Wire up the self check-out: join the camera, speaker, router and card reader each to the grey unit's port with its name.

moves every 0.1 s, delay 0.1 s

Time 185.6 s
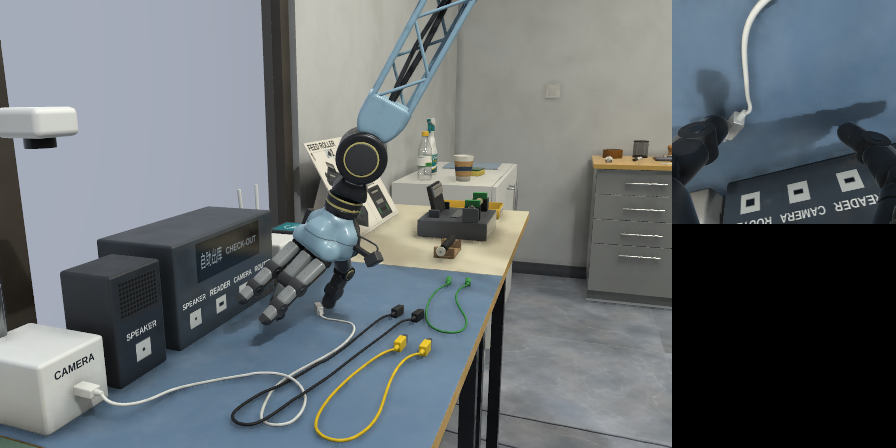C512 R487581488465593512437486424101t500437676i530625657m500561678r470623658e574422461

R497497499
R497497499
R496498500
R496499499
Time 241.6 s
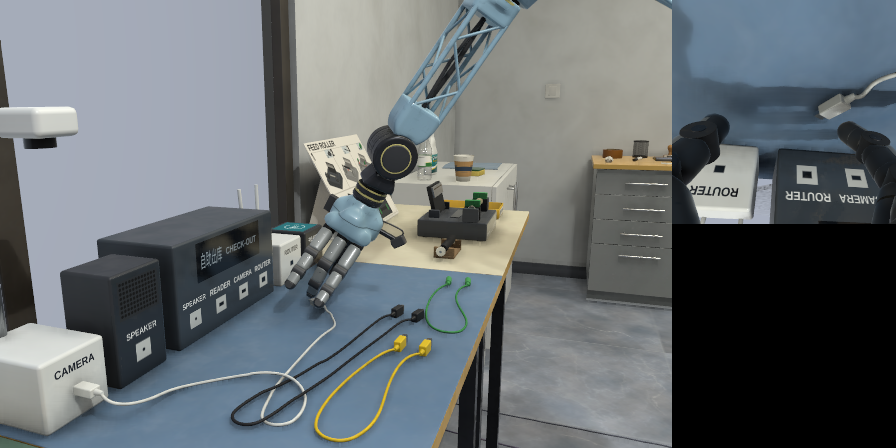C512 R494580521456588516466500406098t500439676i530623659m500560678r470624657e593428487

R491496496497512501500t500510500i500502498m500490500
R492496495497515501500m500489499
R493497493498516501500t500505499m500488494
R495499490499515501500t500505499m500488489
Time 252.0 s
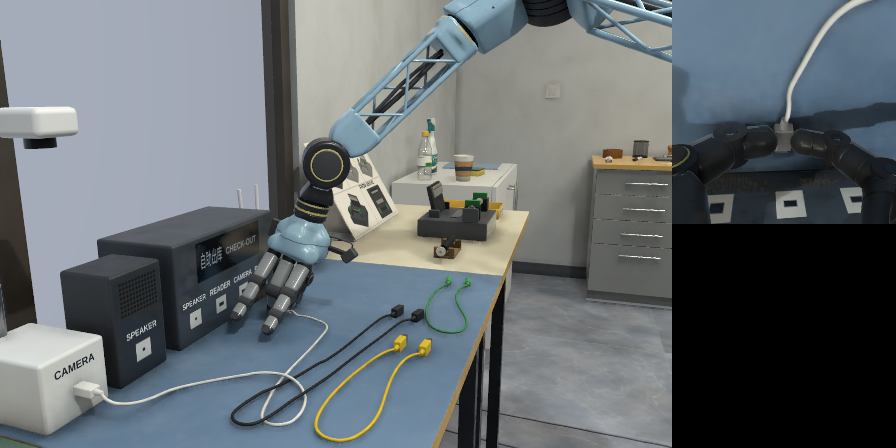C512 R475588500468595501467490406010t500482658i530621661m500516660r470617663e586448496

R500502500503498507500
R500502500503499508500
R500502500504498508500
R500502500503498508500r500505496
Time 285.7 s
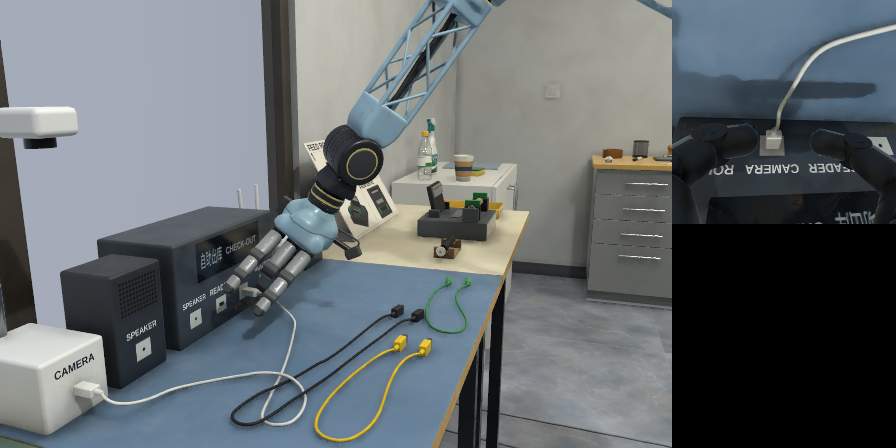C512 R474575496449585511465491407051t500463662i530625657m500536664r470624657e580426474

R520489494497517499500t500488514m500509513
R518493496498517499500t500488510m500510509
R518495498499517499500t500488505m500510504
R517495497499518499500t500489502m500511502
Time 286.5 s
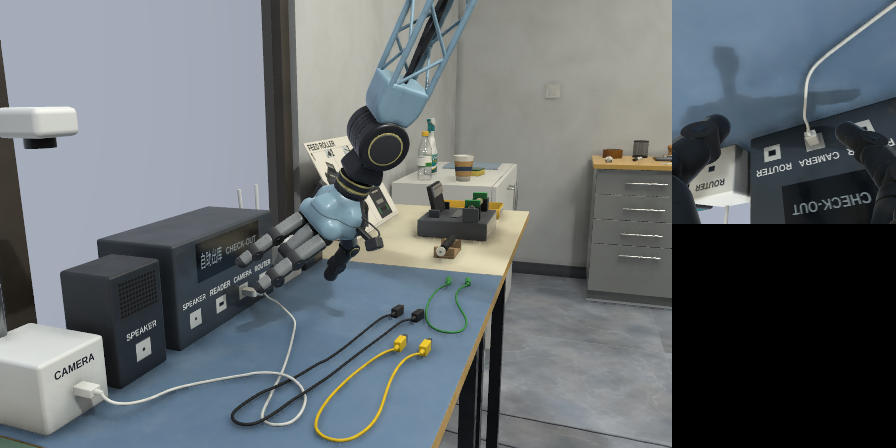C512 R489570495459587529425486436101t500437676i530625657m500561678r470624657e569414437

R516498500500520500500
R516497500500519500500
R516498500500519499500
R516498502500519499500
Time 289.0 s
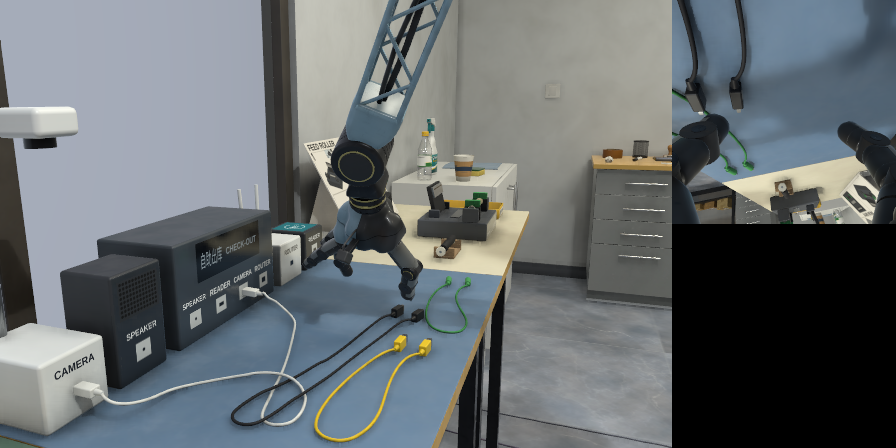C512 R518575500510587549416481551102t500437676i530625657m500561678r470624657e551429401

R499509500
R499510500
R499510500
R500509500
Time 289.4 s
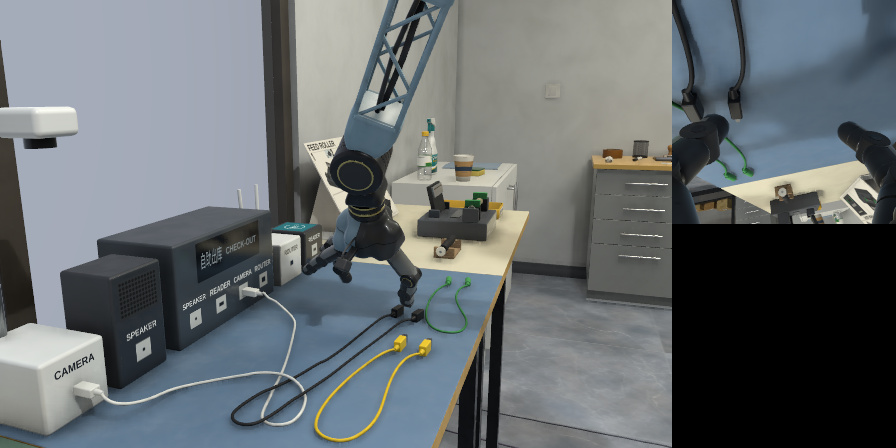C512 R517579500510587549416481551102t500437676i530625657m500561678r470624657e549432401

R500507500
R499504501
R497501502
R497499502
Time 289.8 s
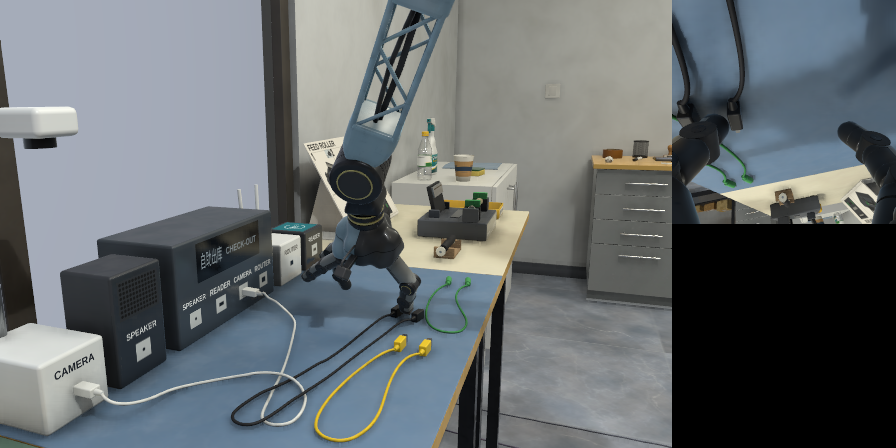C512 R517581500510587549416482551102t500437676i530625657m500561678r470624657e548434402

R496497502
R497496502
R497496502
R497497502
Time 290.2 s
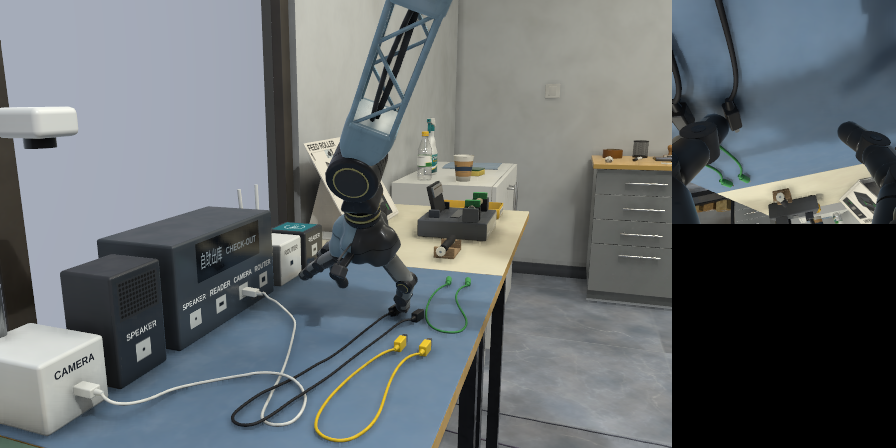C512 R516580501510587549416482551102t500437676i530625657m500561678r470624657e548433402

R496498502
R497499502
R497499502
R497500502
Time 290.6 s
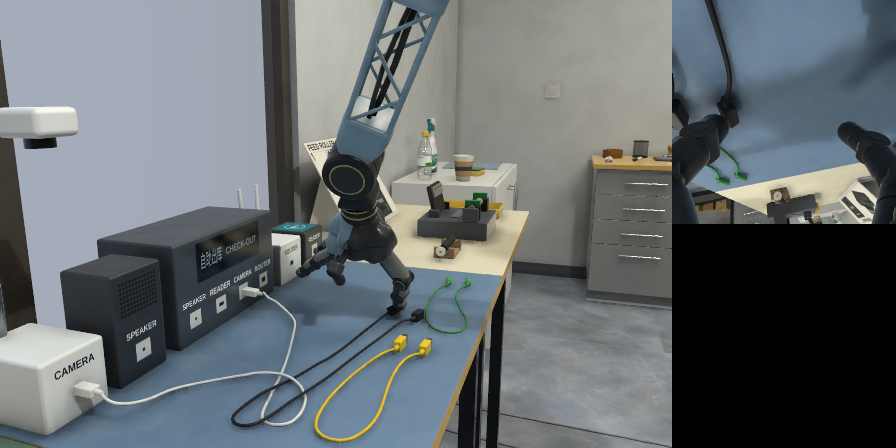C512 R514579502510587549416482551102t500437676i530625657m500561678r470624657e548433403

R497500502
R497501503
R497501503
R497501503
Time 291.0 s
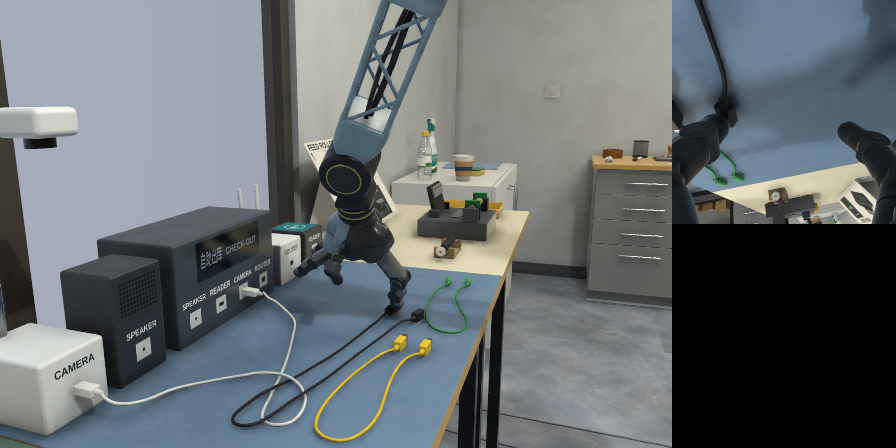C512 R513580503510587549416482551102t500437676i530625657m500561678r470624657e547434404

R497501502
R497501502
R498501502
R498501502t500499500
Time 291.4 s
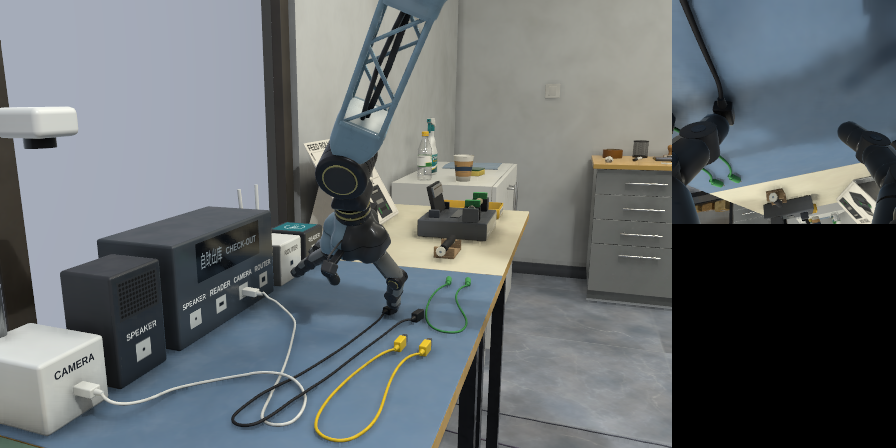C512 R512580504510587549416482551102t500437676i530625657m500561678r470624657e547435404

hold
hold
hold
hold
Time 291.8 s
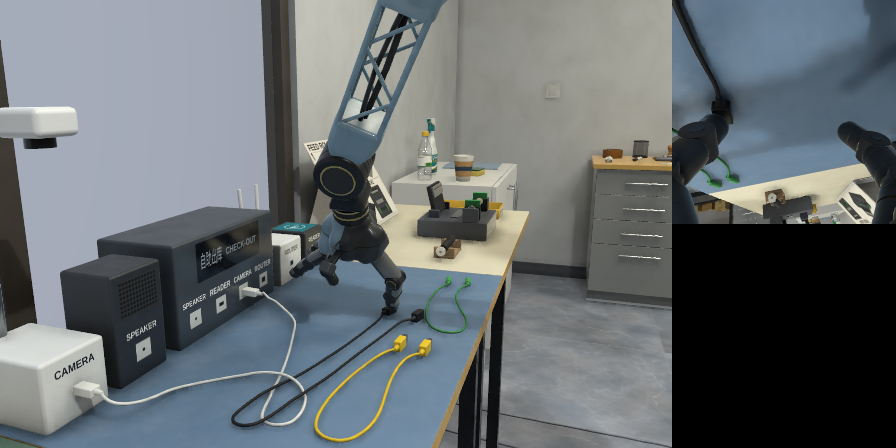C512 R511580504511587549416482551102t500436676i530625657m500561678r470624657e547435405

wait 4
R500501501
R499501502
R499501504
R498501505
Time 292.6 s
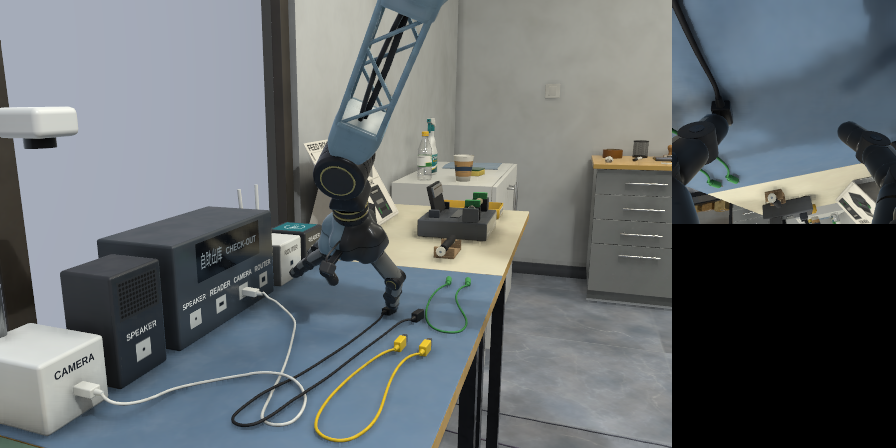C512 R511580505511587549416482551103t500436676i530625657m500561678r470624657e547435405

R498501506
R498501507
R498501508
R497501509t500501500
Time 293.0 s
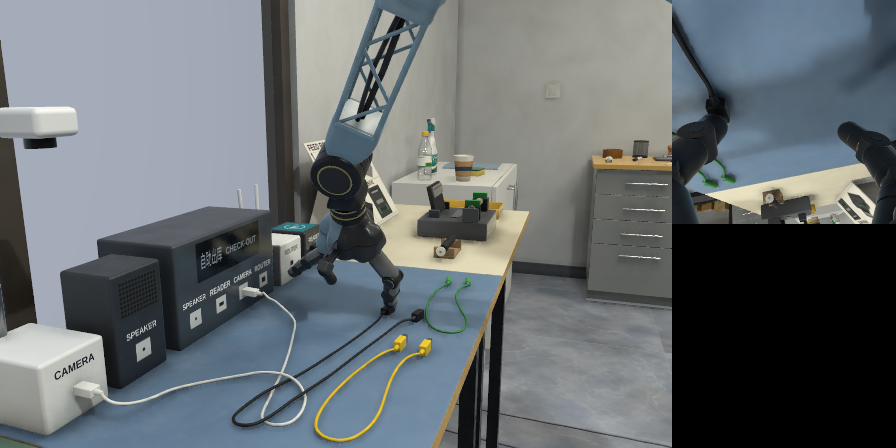C512 R510580506511587549416482551103t500435676i530625657m500561678r470624657e546436407

R497500509
R497500508t500502500
R498500506
hold
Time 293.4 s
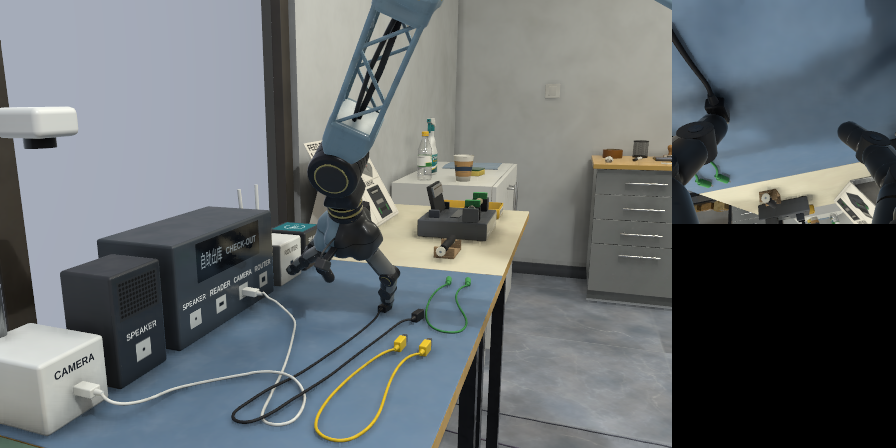C512 R509580510511587548416482551103t500435676i530625657m500561678r470624657e546437410

hold
hold
Rt500502500
hold
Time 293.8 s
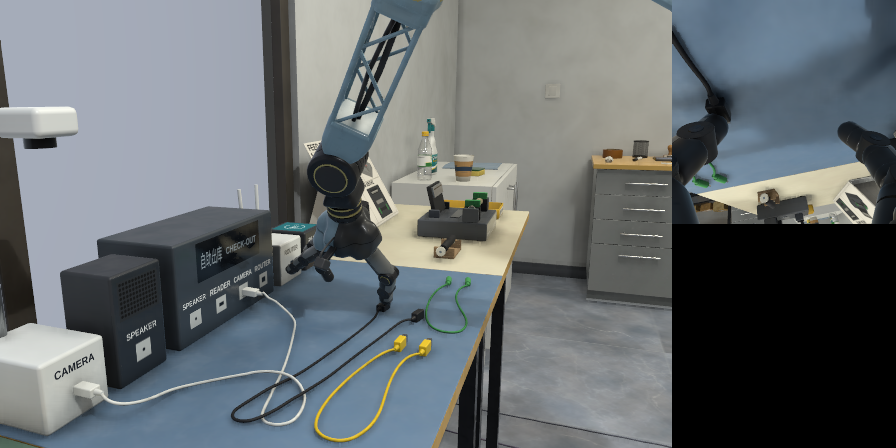C512 R509580510511587549416482551103t500436676i530625657m500561678r470624657e546437410

hold
R500499501
R500497501
R500496501
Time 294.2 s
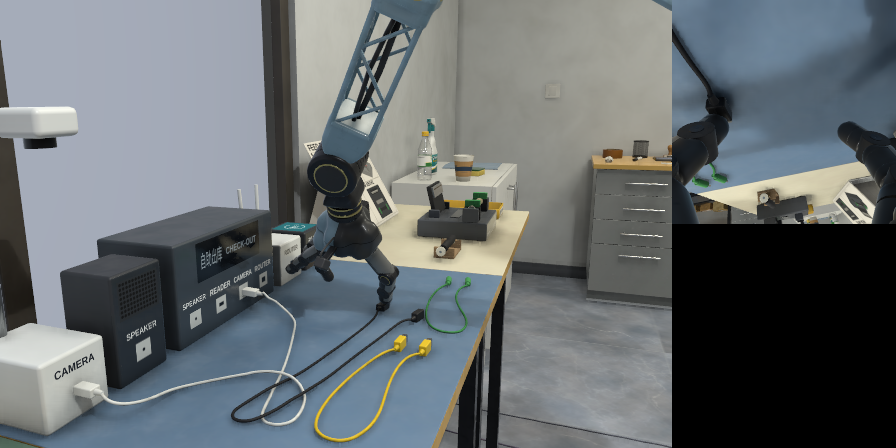C512 R509580511511587549416482551102t500437676i530625657m500561678r470624657e546437410

R500496500t500500501
R500496500t500499500
R500496500
hold
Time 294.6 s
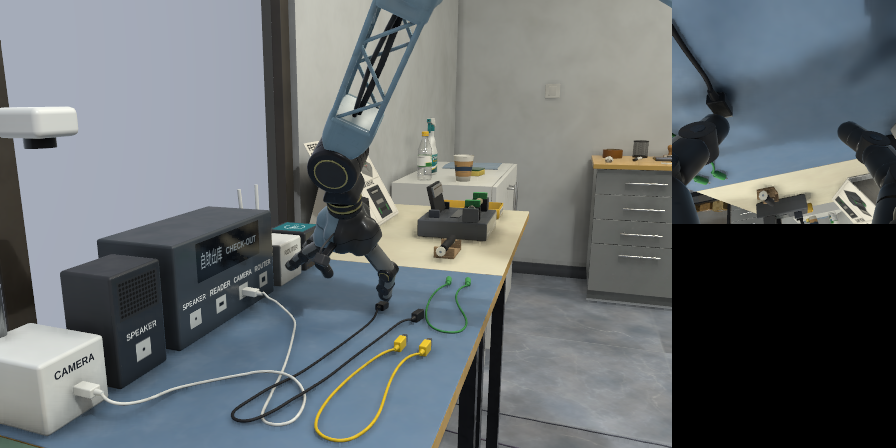C512 R509578511510587549416481551102t500437676i530625657m500561678r470624657e547435410

hold
hold
R502499499t500502500m500499500
R503497499t500506500m500495500
R504496498t500509500m500492500
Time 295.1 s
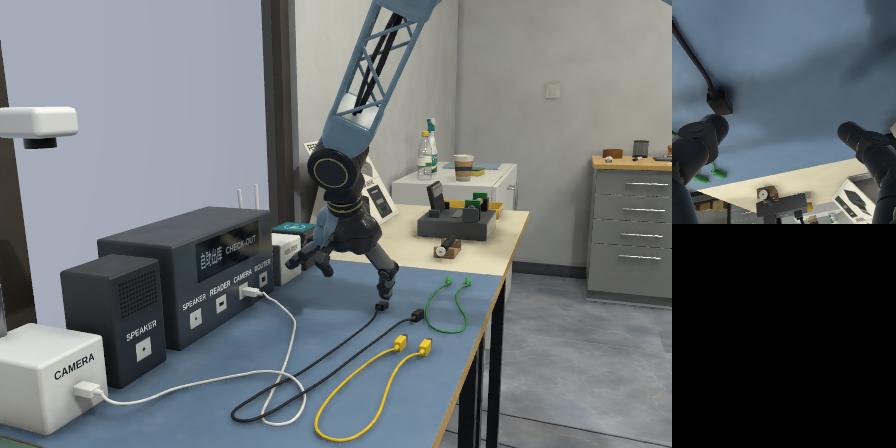C512 R509578510510587549416481551101t500437676i530625657m500561678r470624657e547435409

R504496497t500511500m500489500
R505496496m500489499
R506497495t500506500m500488494
R506499495t500505500m500488489
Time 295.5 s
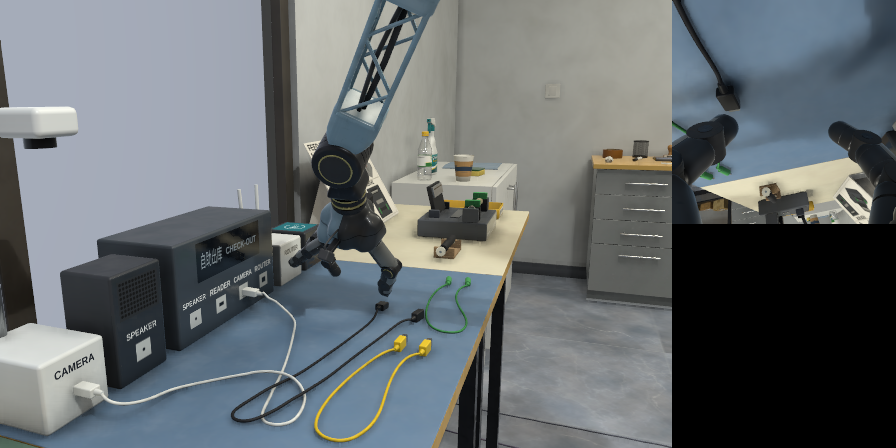C512 R511576509510587549416481551079t500447676i530625657m500549678r470624657e548433408

R506501495t500507495m500489485
R506502495500501499500t500509490m500490488
R507502495500501498500t500511486m500491493
R507504494500502497500t500511486m500490497
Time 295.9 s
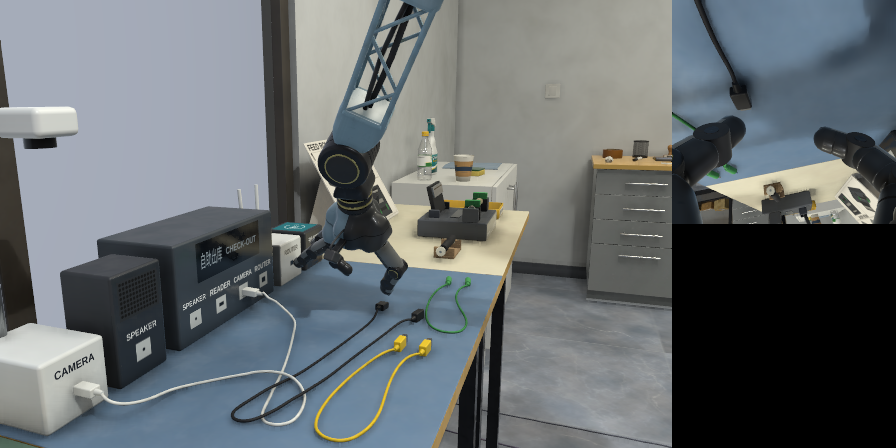C512 R514576507511587549416482551055t500456670i530625657m500534662r470624657e548433406

R507505494501502497500t500510490m500494499
R507507493501502497500t500507495m500494499
R507508493501502496500t500505499
R507509494500503496500t500504501
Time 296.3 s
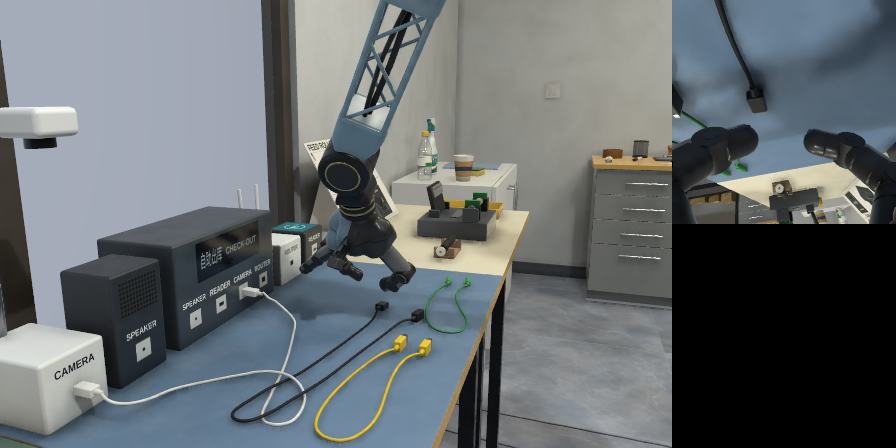C512 R517579505516586549417485553035t500468657i530625657m500526660r470624657e547436403

R505509495500503496500t500504501m500499500
R504507495500502497500t500504501
R503506497501501498500
R502504498
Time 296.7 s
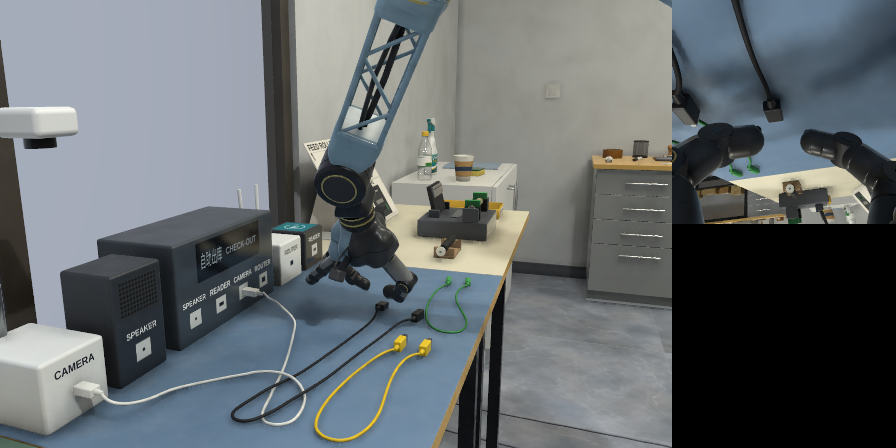C512 R519582503521585549418489556029t500472658i530625657m500524660r470624657e544439401

hold
hold
hold
R500502500499497499500t500502500m500498500
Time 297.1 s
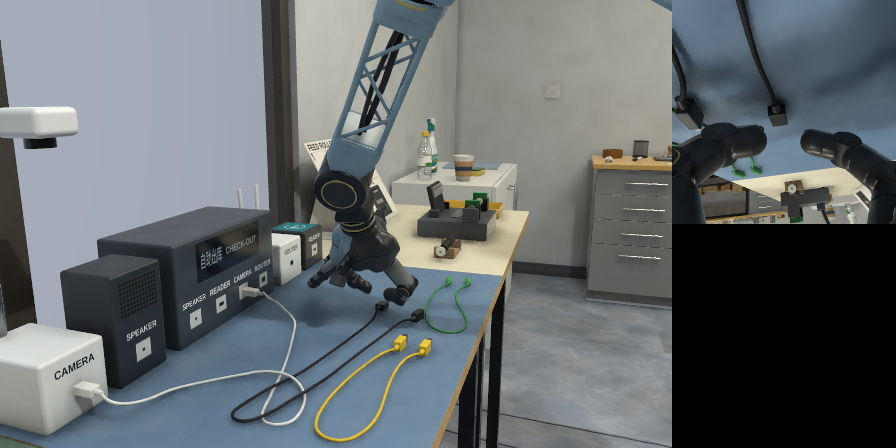C512 R519583502522584549418489556028t500473658i530625657m500524660r470624657e544440400

R500504499499493499500t500502499i500499501m500496499r500499501
R501506499499490499500t500500499i500499500m500499500r500501500
R500507499500488500500t500501499m500498499r500500501
R500507499500490500500t500504498i500496504m500493497r500495505
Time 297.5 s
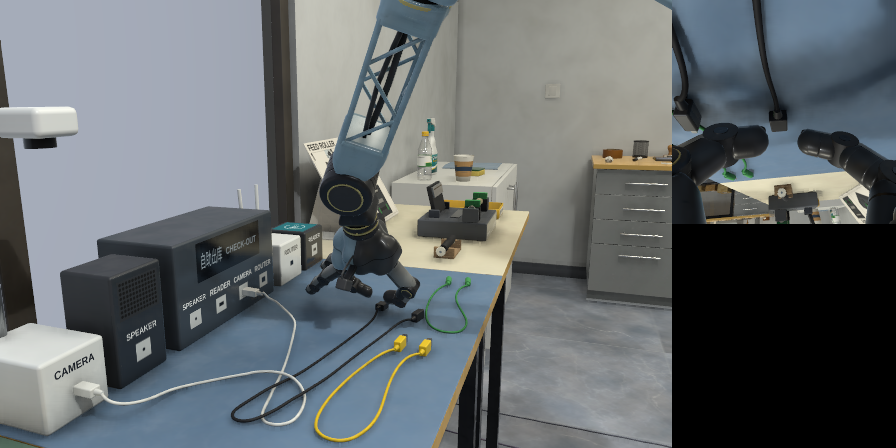C512 R519585502517584551411490546024t500475657i530623658m500522660r470625656e545439401

R500507499500494500500t500500501i500502499m500499500r500499500
R500507500t500500501m500502501r500501499
R500506500m500504502
R500504500500500500500
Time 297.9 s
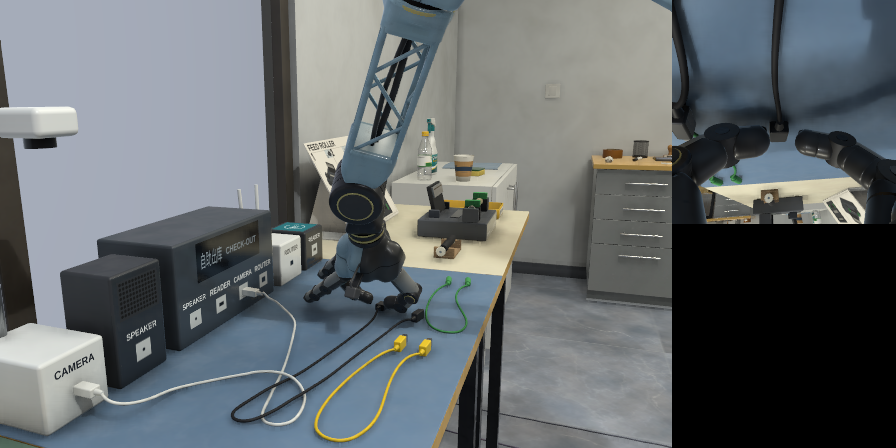C512 R519588502514584552409491541022t500476658i530625657m500521659r470624657e544440401

hold
R500501500
hold
hold
hold
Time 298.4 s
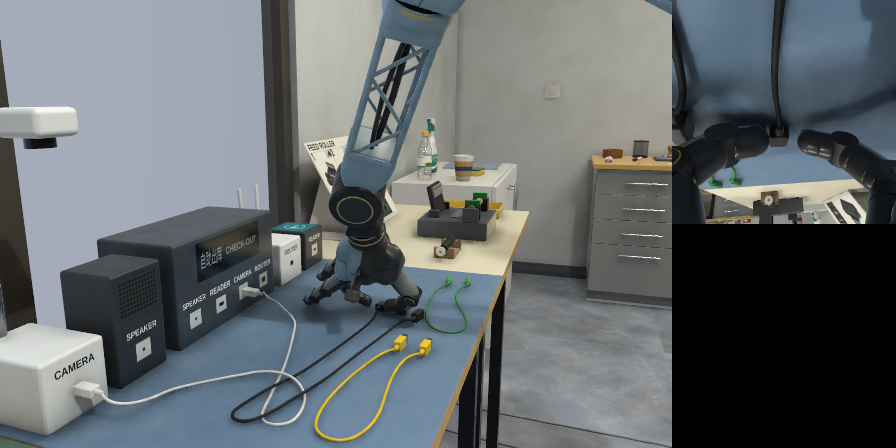C512 R519588502514584552409491541023t500475658i530625657m500522660r470625657e544441401

Rt500505500m500497500
Rt500506500m500495500
Rt500506500
Rt500500499m500499500
Rt500502498i500498502m500496498r500497503
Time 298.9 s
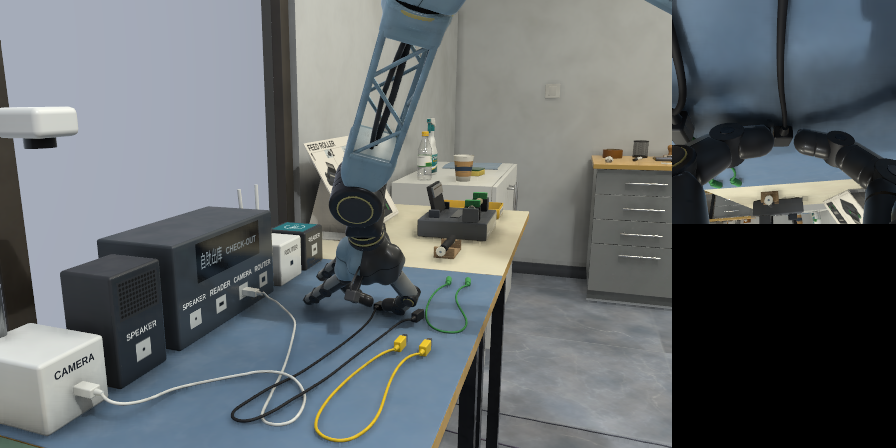C512 R519588502514584552409491541014t500480658i530625657m500518660r470625657e544441401

Rt500503497i500494505m500493496r500493506
Rt500502499i500491508m500496498r500493506
Rt500502500i500492507r500492506
Ri500492506r500492506
